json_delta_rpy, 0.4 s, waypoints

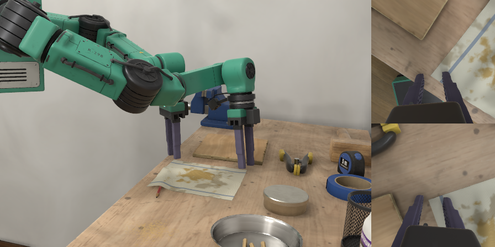R 585 -276 24, 3 -21 -98, -92 -39 5, 30. L 450 -139 23, 7 -6 -100, -5 -100 6, 28. Camera -65 -1148 402, 46 85 -25, 88 -47 4

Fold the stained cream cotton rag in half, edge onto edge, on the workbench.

{"right": {"position": {"x": 2.0, "y": -1.1, "z": -13.1}}, "left": {"position": {"x": 1.9, "y": -0.7, "z": -8.5}, "rotation": {"roll": 0.5, "pitch": 0.4, "yaw": -0.2}}}
